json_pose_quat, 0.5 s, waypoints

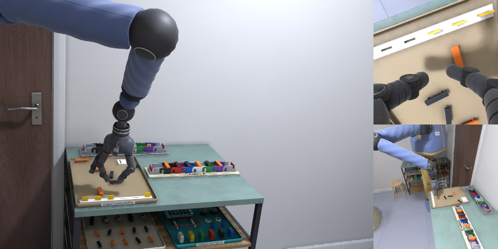R 463 -465 75, 6 14 -99, -46 88 10, 57, tips 0 -22 176, 15 24 179, -15 91 178. Base. Camera -618 -1371 717, 83 48 -29, 52 -85 10
{"arm": {"position": [0.463, -0.465, 0.075], "rotation": [0.045, -0.234, 0.969, 0.060], "gripper": 0.057, "thumb": [0.000, -0.022, 0.176], "index": [0.015, 0.024, 0.179], "middle": [-0.015, 0.091, 0.178]}, "base": [0.000, 0.000, 0.000]}

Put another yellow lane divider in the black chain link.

{"arm": {"position": [0.415, -0.497, 0.057], "rotation": [0.045, -0.238, 0.969, 0.057], "thumb": [0.000, -0.022, 0.177], "index": [0.015, 0.025, 0.179]}}
